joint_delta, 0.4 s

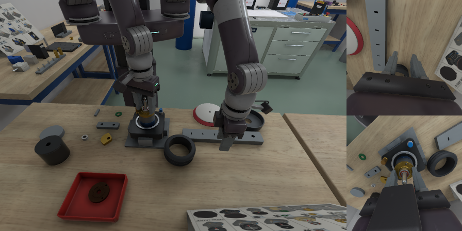R joints -25 26 52 75 0 27 -115, 411 -28 134, 0 0 -100, 64 76 0, 42. L joints -1 72 13 47 0 48 -110, 600 181 96, 0 0 -100, 93 -35 0, 36. Torso joints 872. Base. Camera 851 -71 499, -69 23 -68, 30 95 2

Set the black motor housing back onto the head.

R500474494516500517500500 L500499501501500499500500 B500500500
